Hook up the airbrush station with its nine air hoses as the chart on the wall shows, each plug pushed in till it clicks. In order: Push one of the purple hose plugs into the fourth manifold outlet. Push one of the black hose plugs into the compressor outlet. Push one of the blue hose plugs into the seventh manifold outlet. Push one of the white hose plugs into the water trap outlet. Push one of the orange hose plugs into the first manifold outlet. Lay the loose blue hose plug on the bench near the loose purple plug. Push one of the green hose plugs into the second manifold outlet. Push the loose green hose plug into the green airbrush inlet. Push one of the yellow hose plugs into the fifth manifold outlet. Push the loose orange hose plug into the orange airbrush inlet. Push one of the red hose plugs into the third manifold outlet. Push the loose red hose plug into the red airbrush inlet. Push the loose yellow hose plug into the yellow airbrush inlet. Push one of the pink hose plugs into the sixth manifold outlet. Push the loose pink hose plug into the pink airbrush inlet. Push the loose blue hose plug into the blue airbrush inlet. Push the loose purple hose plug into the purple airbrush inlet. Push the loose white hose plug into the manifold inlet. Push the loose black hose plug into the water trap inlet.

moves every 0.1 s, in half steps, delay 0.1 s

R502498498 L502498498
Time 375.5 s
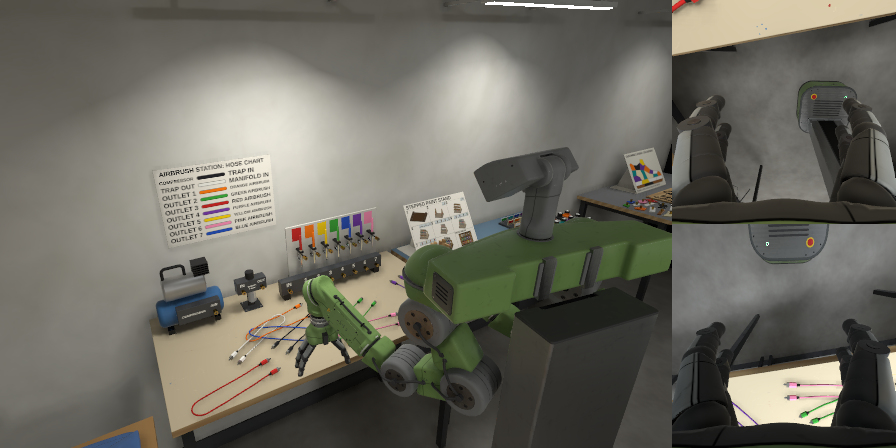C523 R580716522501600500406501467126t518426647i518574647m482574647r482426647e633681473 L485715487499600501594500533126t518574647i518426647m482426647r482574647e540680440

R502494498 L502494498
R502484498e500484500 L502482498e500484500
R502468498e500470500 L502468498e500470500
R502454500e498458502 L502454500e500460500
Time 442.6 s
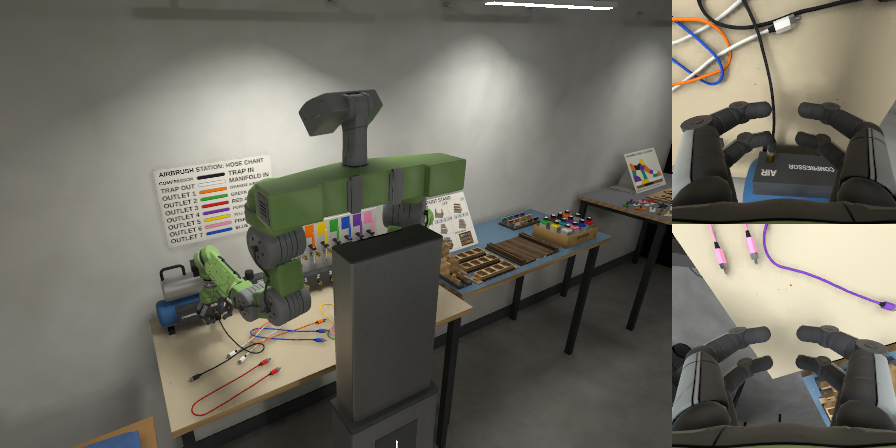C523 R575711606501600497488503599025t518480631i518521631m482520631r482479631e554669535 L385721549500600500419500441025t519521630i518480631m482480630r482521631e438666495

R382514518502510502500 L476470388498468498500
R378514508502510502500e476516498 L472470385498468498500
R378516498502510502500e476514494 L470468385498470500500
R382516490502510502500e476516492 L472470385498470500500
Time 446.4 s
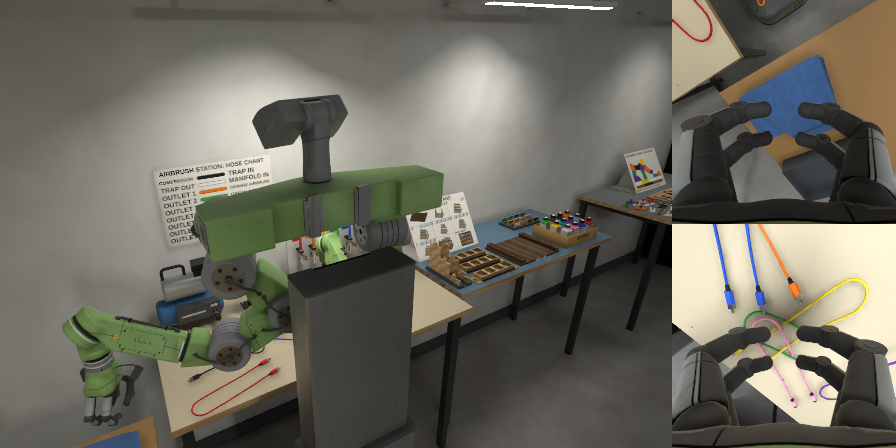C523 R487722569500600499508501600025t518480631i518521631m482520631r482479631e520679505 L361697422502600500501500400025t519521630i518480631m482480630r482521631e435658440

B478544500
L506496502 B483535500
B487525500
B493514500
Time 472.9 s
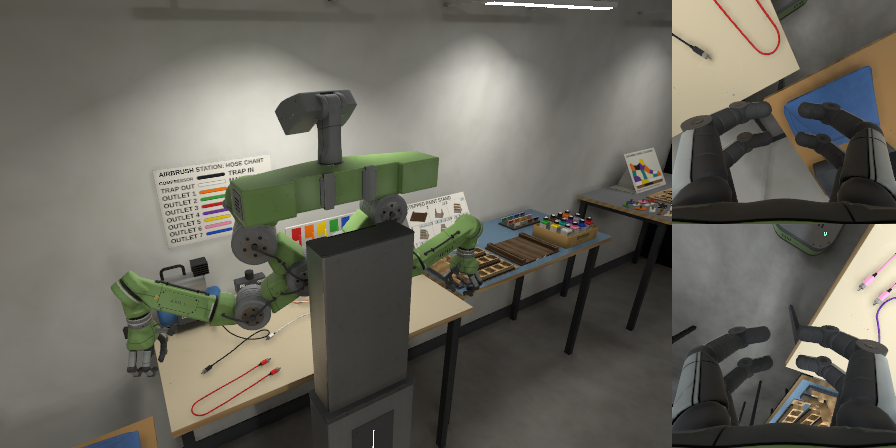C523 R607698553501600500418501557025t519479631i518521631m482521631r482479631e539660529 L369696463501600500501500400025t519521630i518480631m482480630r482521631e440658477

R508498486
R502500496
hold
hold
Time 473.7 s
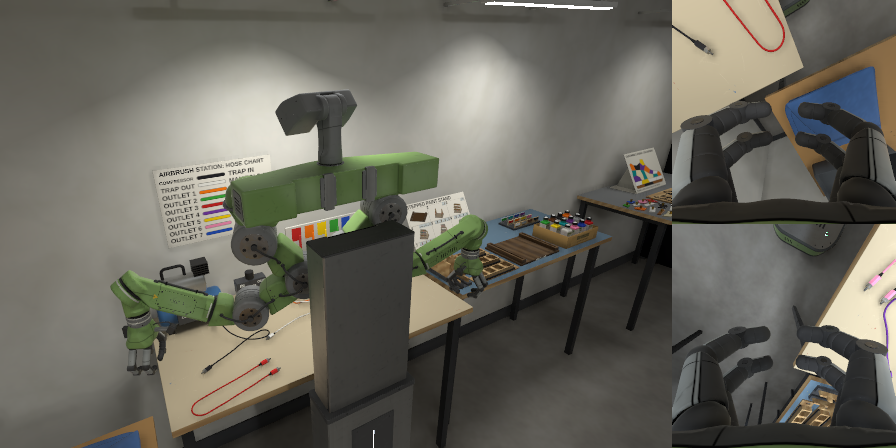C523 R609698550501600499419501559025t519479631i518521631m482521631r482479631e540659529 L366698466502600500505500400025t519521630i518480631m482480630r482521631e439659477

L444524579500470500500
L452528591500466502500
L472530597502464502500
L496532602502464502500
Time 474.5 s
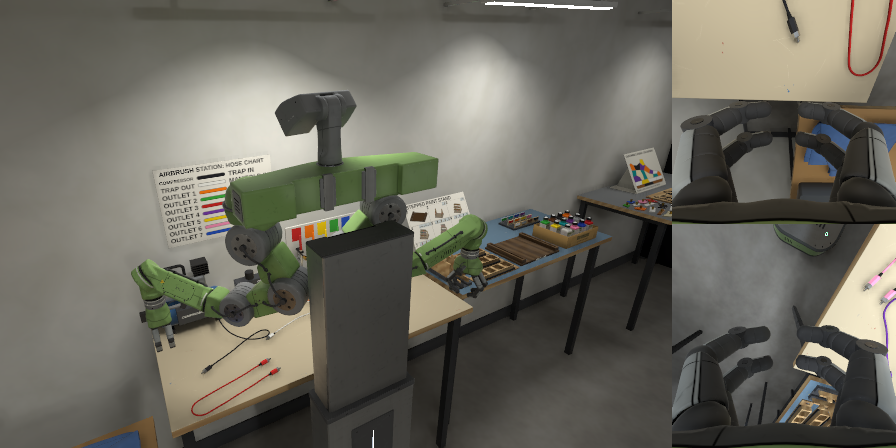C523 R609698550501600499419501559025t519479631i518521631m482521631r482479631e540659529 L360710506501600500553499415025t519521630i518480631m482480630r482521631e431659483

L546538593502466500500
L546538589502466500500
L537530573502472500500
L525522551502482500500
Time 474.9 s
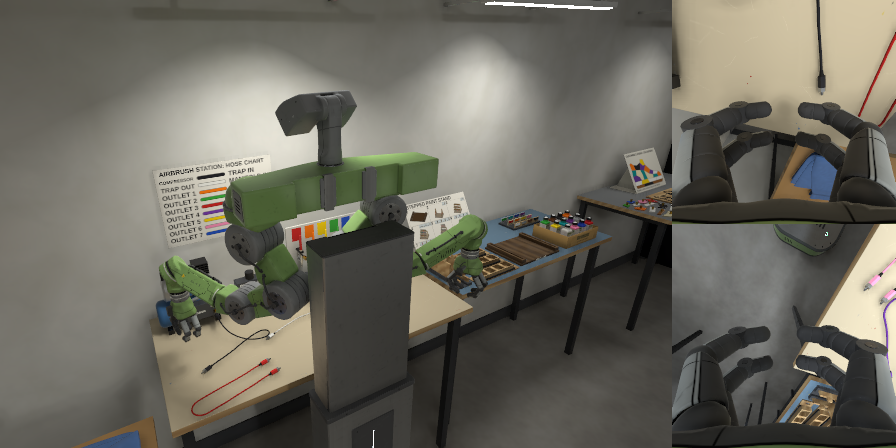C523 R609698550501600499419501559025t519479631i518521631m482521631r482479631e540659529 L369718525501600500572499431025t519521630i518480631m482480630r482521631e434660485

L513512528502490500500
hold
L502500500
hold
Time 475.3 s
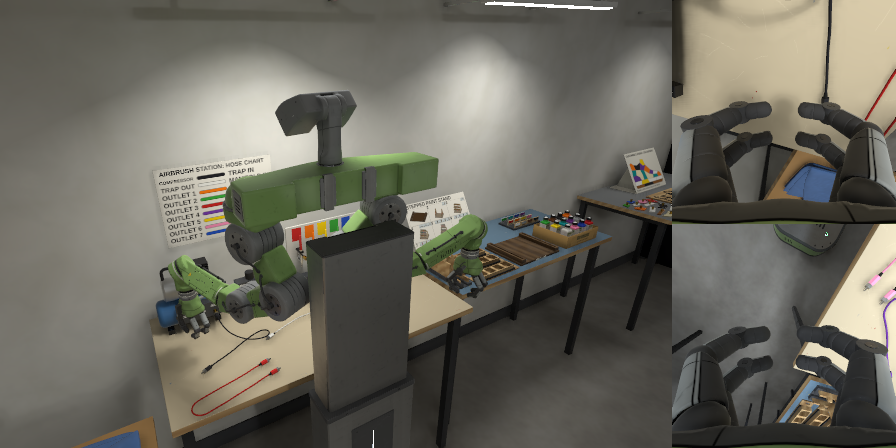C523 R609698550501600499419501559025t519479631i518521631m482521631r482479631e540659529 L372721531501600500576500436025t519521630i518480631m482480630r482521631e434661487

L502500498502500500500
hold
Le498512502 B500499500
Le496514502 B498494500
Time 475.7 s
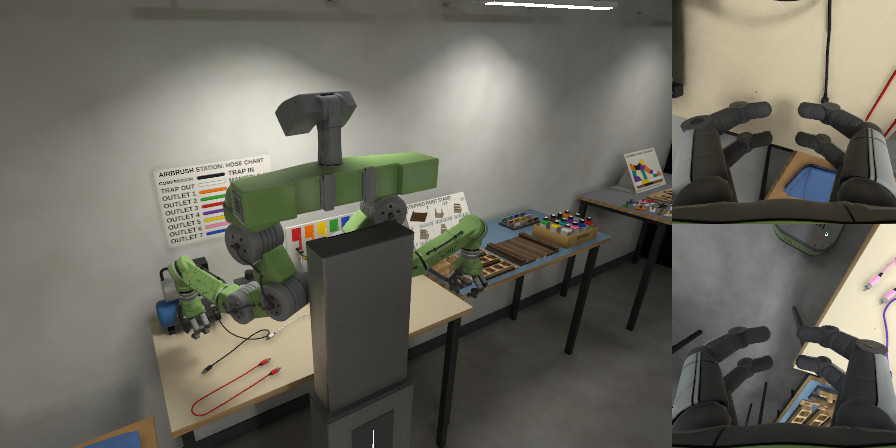C523 R609698550501600499419501559025t519479631i518521631m482521631r482479631e540659529 L372721531501600501576500436025t519521630i518480631m482480630r482521631e435661486

B496485500
L504496500 B493474500
B490464500
B488456500
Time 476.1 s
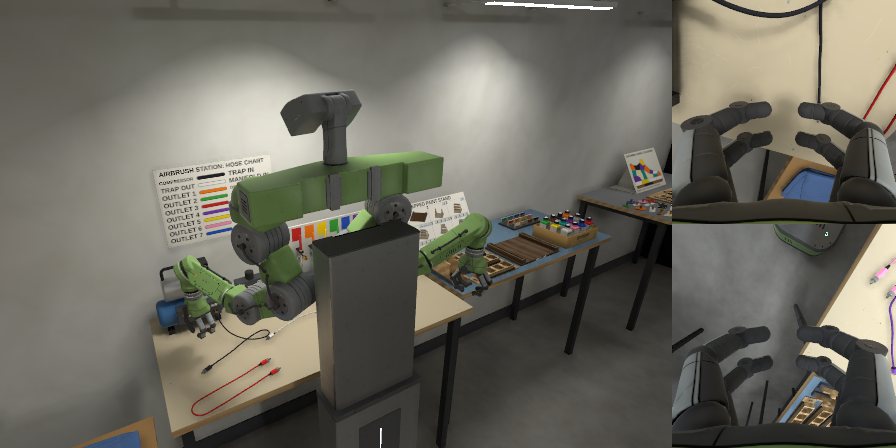C523 R615697552502600499419502559025t519479631i518521631m482521631r482479631e546659530 L378721533501600501577500436025t519521630i518480631m482480630r482521631e441662488

B486449500
B485444500
B484442500
B484442500
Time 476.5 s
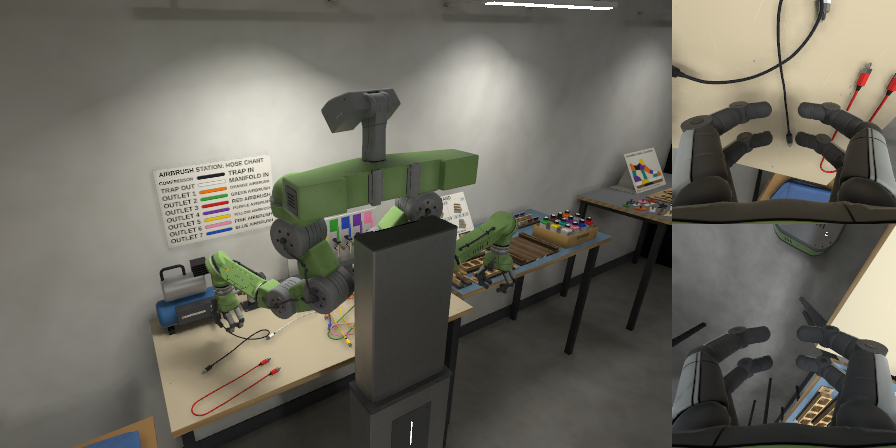C523 R643698559501600499419501559025t519479631i518521631m482521631r482479631e574659537 L406720539501600501576500436025t519521630i518480631m482480630r482521631e468662495

B484443500
B485445499
B487450499
B489457500
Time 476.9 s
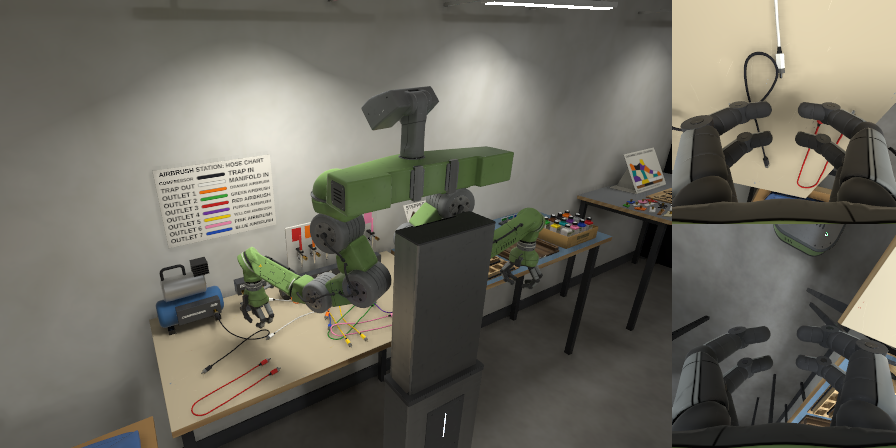C523 R665698564501600499420501559025t519479631i518521631m482521631r482479631e592659542 L427720545500600501576500435025t519521630i518480631m482480630r482521631e487662500

B491465500
B493475500
B496485500
hold
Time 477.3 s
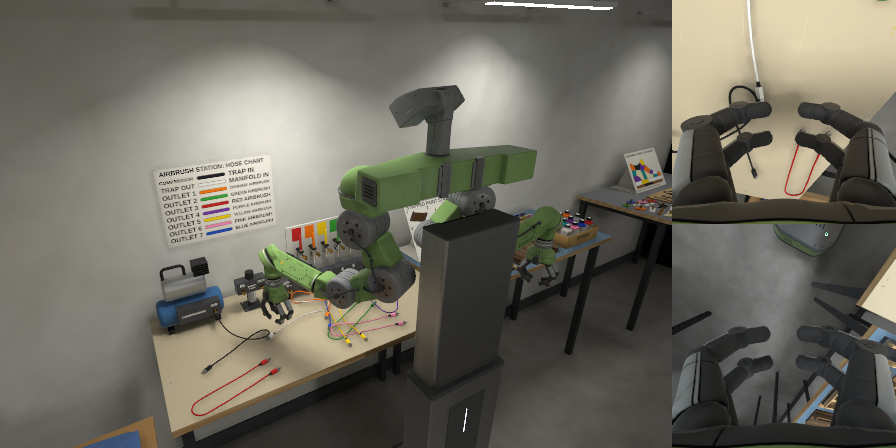C523 R679698567500600499420501559025t519479631i518521631m482521631r482479631e608659546 L442720549500600501576500435025t519521630i518480631m482480630r482521631e503662504

hold
hold
hold
hold
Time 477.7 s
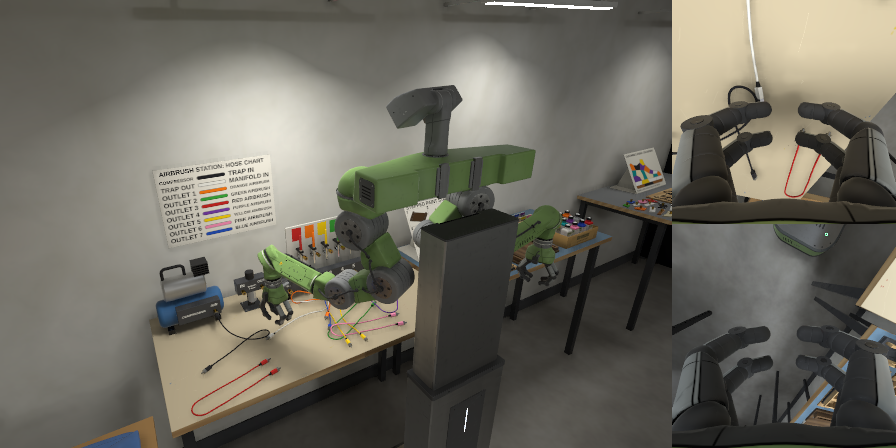C523 R678697567501600499420501559025t519479631i518521631m482521631r482479631e609659546 L441721548501600501576500435025t519521630i518480631m482480630r482521631e504662504

hold
hold
L500500498
hold
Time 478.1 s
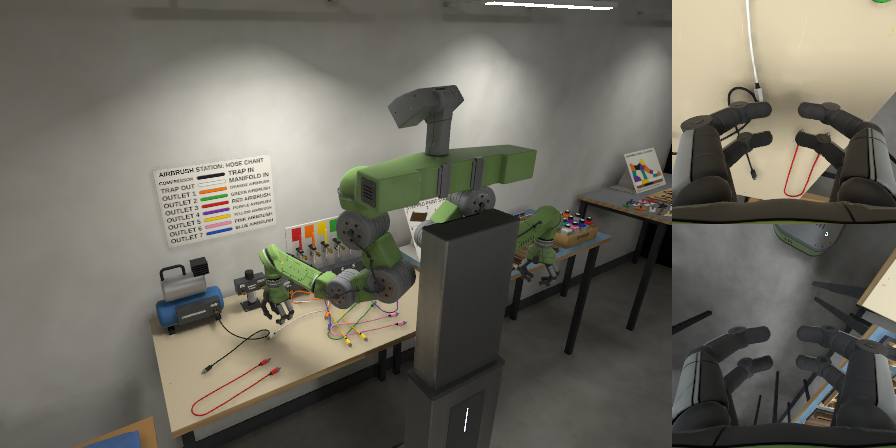C523 R679698568501600499420501559025t519479631i518521631m482521631r482479631e610659546 L442720549500600501576500435025t519521630i518480631m482480630r482521631e504662504

hold
L490512512
L481524528
L473546541r500499500
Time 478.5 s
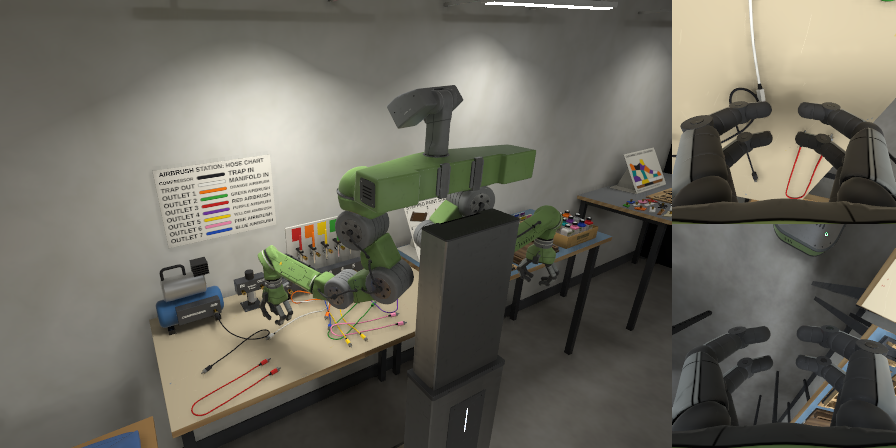C523 R679698567501600499420501559025t519479631i518521631m482521631r482479631e610659546 L440723550501600501576500435025t519521630i518480631m482480630r482521631e503662505

L469562547
L475558538
L484542522
L494522508
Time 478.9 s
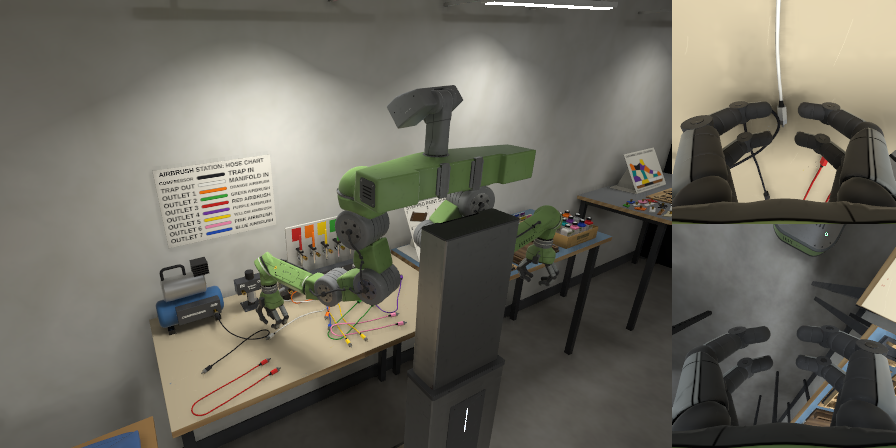C523 R678698568501600499420501559025t519479631i518521631m482521631r482479631e610659546 L435734559502600500576499435025t519521630i518480631m482480630r482520630e495665512

hold
L502498496
hold
hold
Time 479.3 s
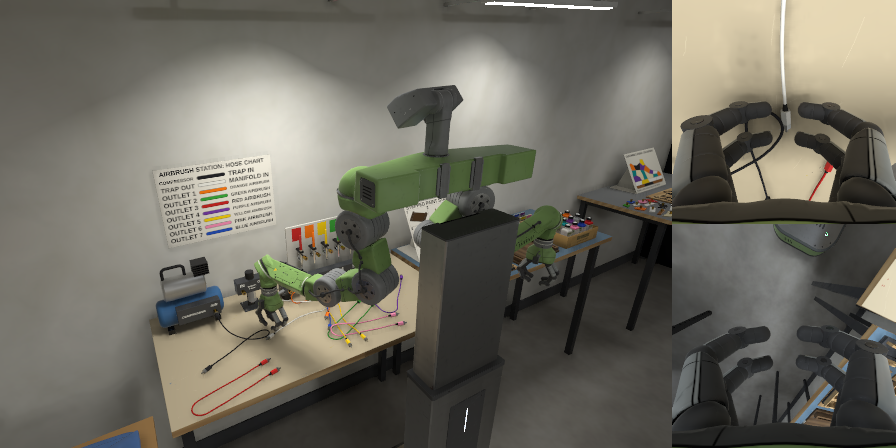C523 R679698567501600499420501559025t519479631i518521631m482521631r482479631e610659546 L434736560501600501576500435025t519521630i518480631m482480630r482520630e494666513

L500500500
hold
L498500500
hold
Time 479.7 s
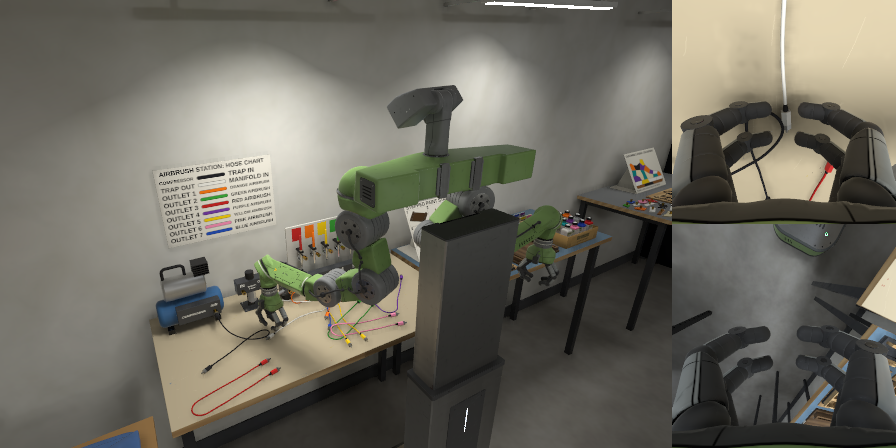C523 R679698568501600499420501559025t519479631i518521631m482521631r482479631e609659546 L434736560501600501576500435025t519521630i518480631m482480630r482520630e494666513

L500500498
hold
hold
L508504506500496498500
L514510516500494498500
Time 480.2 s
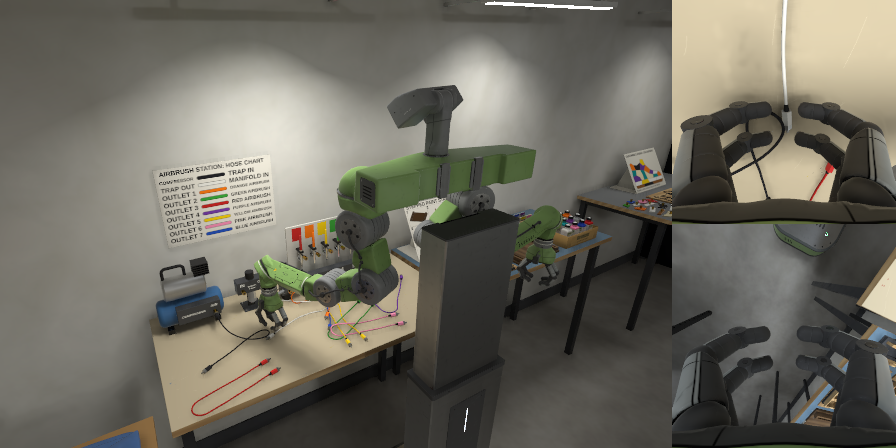C523 R679698567501600499420501559025t519479631i518521631m482521631r482479631e609659546 L434736560501600501577500436025t519521630i518480631m482480630r482520630e494666513

L522518524500492500500
L525524529500490500500
L520532522500492500500
L510536512
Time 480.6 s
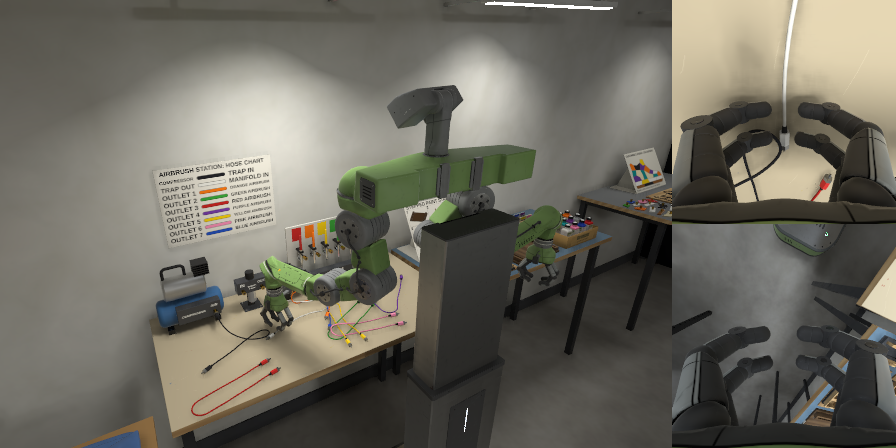C523 R679698567501600499420501559025t519479631i518521631m482521631r482479631e609659546 L438741566501600501581499441025t519521630i518480631m482480630r482520630e494667515

L502530500502498500500
L496522492
L490512482
L486504478
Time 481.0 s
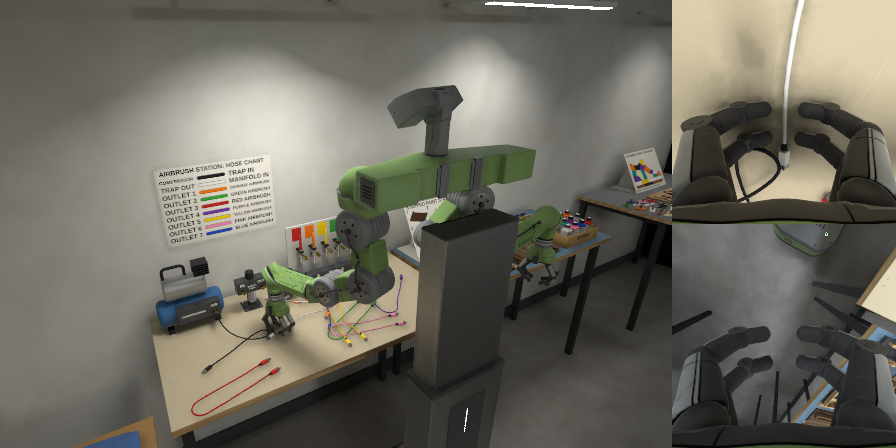C523 R679698568501600499420501559025t519479631i518521631m482521631r482479631e610659546 L438747565502600501581499442025t519521630i518480631m482480630r482520630e494669516

L485502474
L485502474t500497500i500503500m500502500r500497500
L488502480t500495500i500505500m500505500r500495500
L492502490
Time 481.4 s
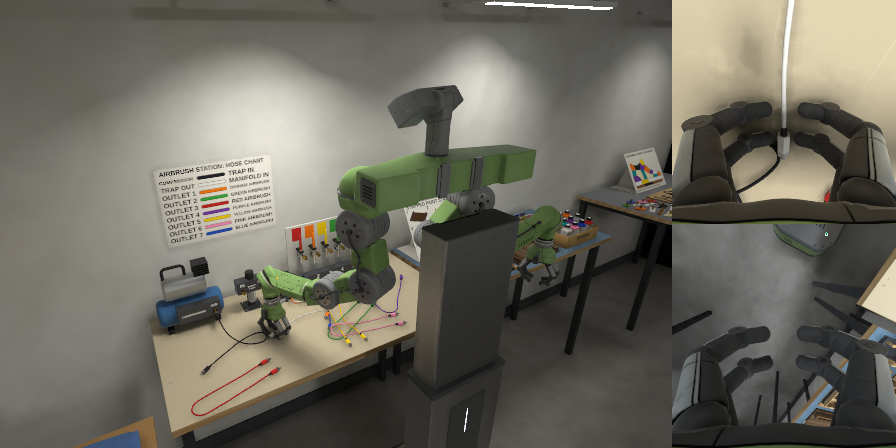C523 R679698567501600499420501559025t519479631i518521631m482521631r482479631e609659546 L435747561502600501581500442022t519520630i518481630m482481630r482519630e493669514

L496502494t500496500i500505500m500504500r500495500
Li500504500m500504500r500496500
Lt500497501i500504501m500504501r500496501
Lt500497501i500504501m500504501r500496501
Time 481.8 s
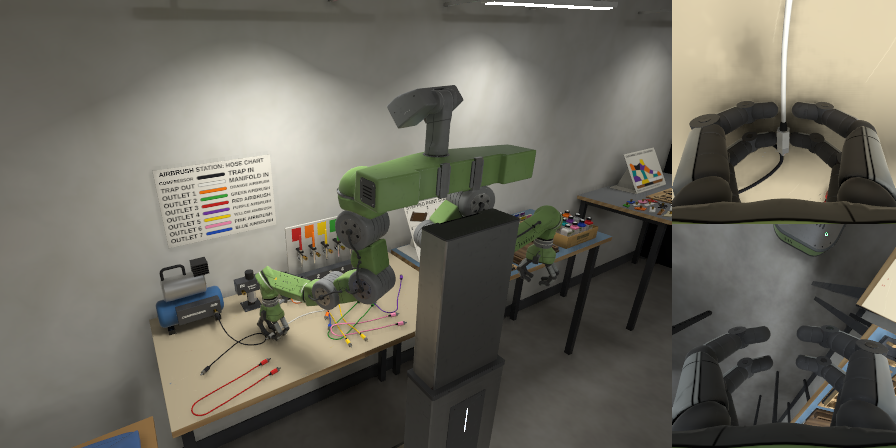C523 R679698567501600499420501559025t519479631i518521631m482521631r482479631e609659546 L434748560501600501581500442012t519515630i518487630m482486630r482514630e493669514

Lt500496500i500505500m500499500r500501500
Lt500496500i500505500
L502504498500500500500t500496500i500505500
Lt500496500i500505500
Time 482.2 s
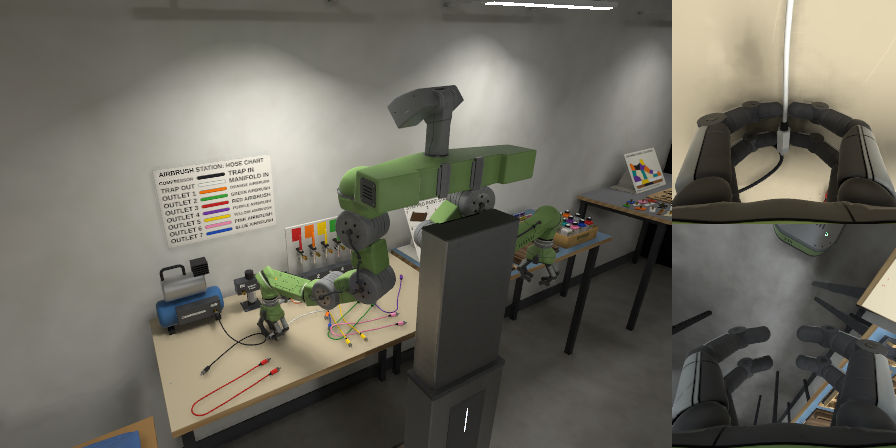C523 R679698567501600499420501559025t519479631i518521631m482521631r482479631e609659546 L434747560501600501581500442003t519510631i518491631m482486630r482514630e493669514

Lt500496500i500505500
Li500506499
L500502498t500497497i500507496m500506497r500494497
L500500498t500490492i500517488m500516491r500484491
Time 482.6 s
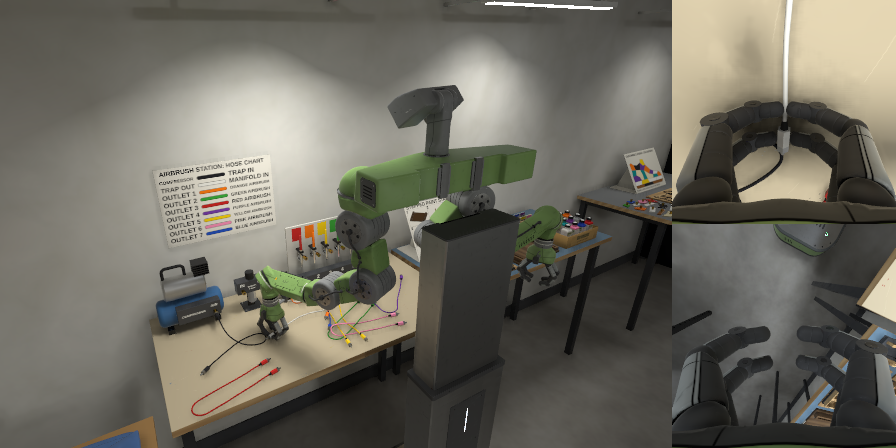C523 R679698567501600499420501559025t519479631i518521631m482521631r482479631e609659546 L434747560501600502581500442001t519509632i518492632m482485630r482514630e493669513

L500494500t500484487i500525480m500524484r500476483
L500486500t500482486i500526478m500524483r500475482
L500478500t499483487i500526479m500523484r500476483
L502474498t499485489i500524481
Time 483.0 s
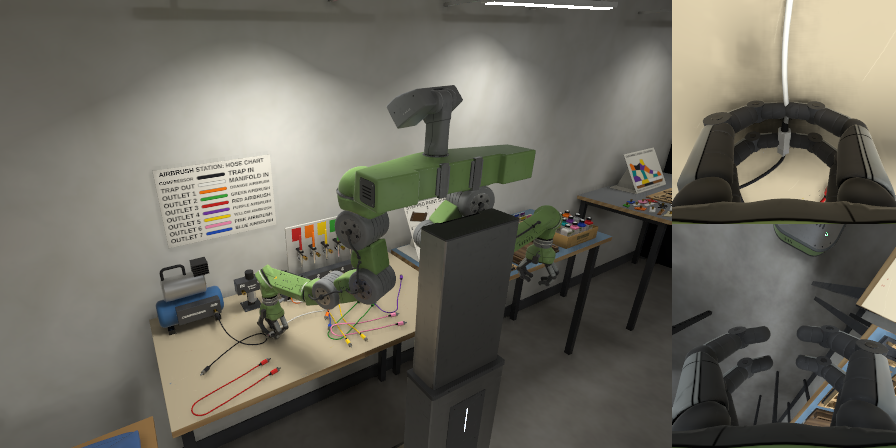C523 R678698568501600499420501559025t519479631i518521631m482521631r482479631e609659546 L434746560501600501581500442000t519506628i518495629m482489628r482512629e493669513

L502474498m500523485
L500476498i500523482
hold
L500496498
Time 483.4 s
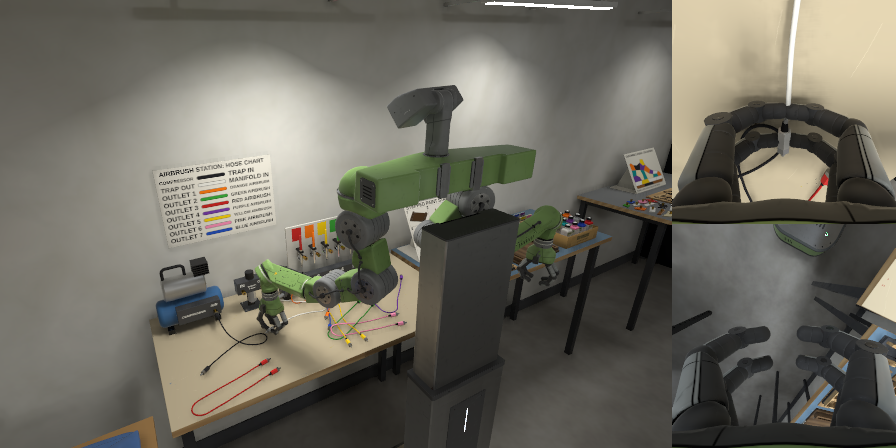C523 R679698567501600499420501559025t519479631i518521631m482521631r482479631e609659546 L434740560501600501581500442000t518506628i518496628m482489628r482512628e494667513

Lr500476484
hold
Lt500485489
hold
L502498498r500475483
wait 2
L500488498
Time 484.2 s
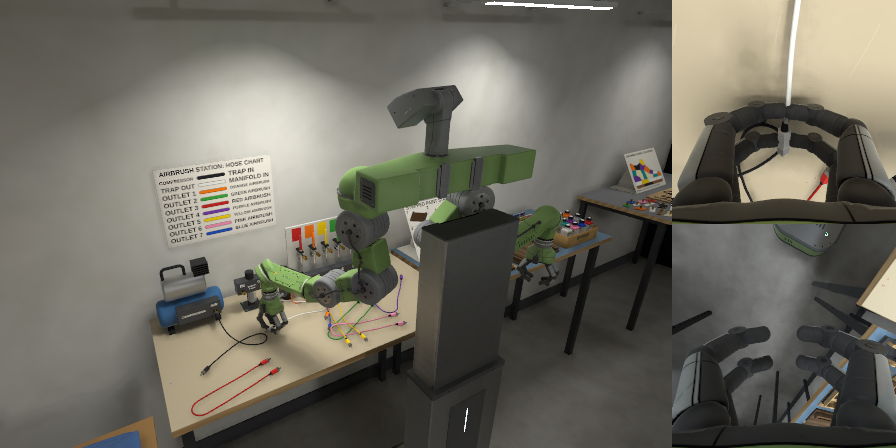C523 R679698567501600499420501559025t519479631i518521631m482521631r482479631e609659546 L434740560501600501581500442000t518506629i518496629m482489628r482511629e494667513

L498474496
L492454494
L486442490
L470440483
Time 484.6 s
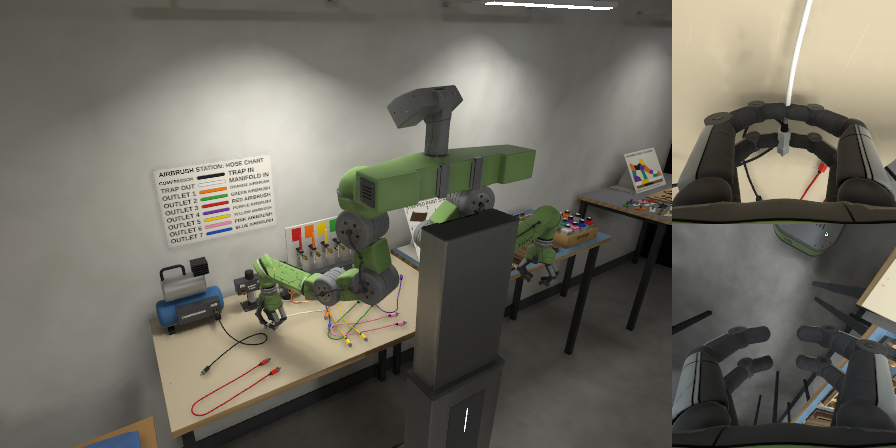C523 R679698567501600499420501559025t519479631i518521631m482521631r482479631e609659546 L433733559501600501581500442000t518506629i518496629m482489628r482511629e494665513

L456450475
L445460467
L437470463
L433476461
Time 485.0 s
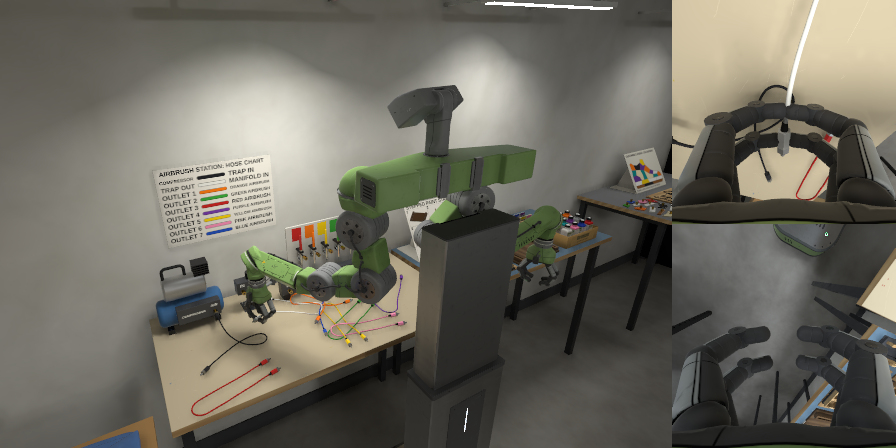C523 R679698567501600499420501559025t519479631i518521631m482521631r482479631e610659546 L423723554501600501581500442000t518506629i518496629m482489628r482511629e489661513

L433480461
L435480461
L433478461
L433478461e450486499
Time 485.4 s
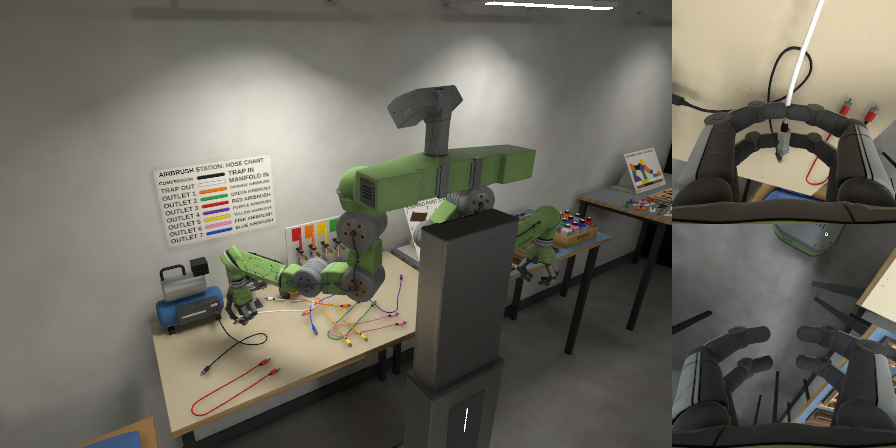C523 R679698567501600499420501559025t519479631i518521631m482521631r482479631e610659546 L408719546502600501581499442000t518506629i518496629m482489628r482511629e479657513

L435476461
L443470459500504502500
L453458455500510502500
L473444449500518502500
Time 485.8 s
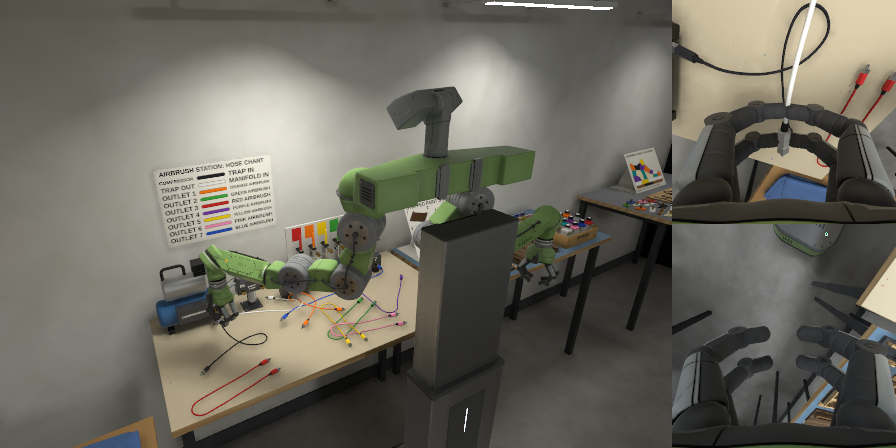C523 R678698568501600499420501559025t519479631i518521631m482521631r482479631e610660546 L395714537502600501580499440000t518506629i518496629m482489628r482511629e468653513

L493426446500528502500
L505416446500534500500
L511412446498534500500
L513412446498534500500
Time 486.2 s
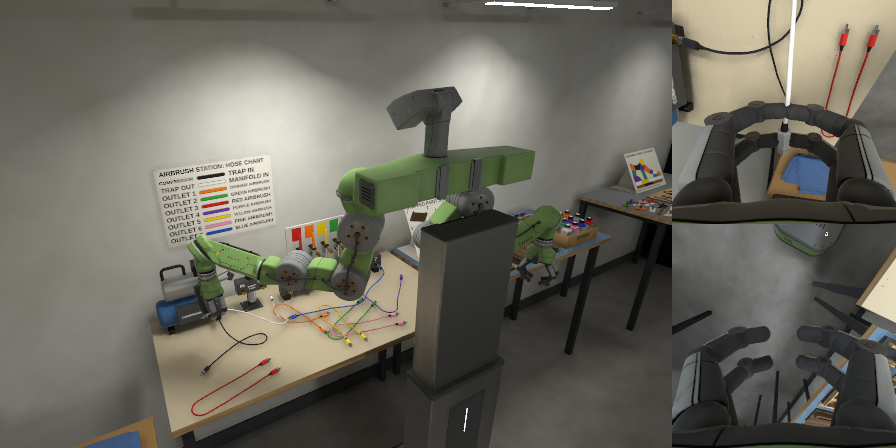C523 R678698567501600499420501559025t519479631i518521631m482521631r482479631e610660546 L393698526501600501566500425000t518506629i518496629m482489628r482511629e467648508

L513412448500536500500t501485489
L511412446500536508500
L511412442500536520500
L515412442497536528500
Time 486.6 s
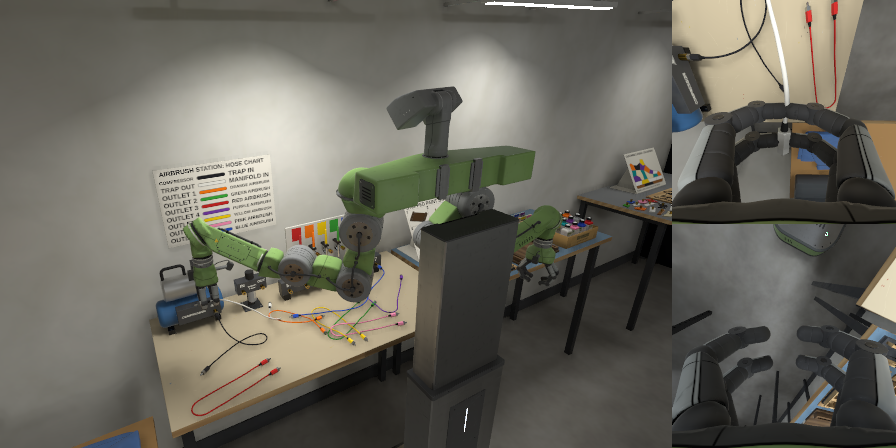C523 R678698567501600499420501559025t519479631i518521631m482521631r482479631e610660546 L394679514495600501544503410000t519506629i518496629m482489628r482511629e470641503

L517410444495536530500
L517410444491534530500m500524484
L515412444489530532500
L513418446489524530500
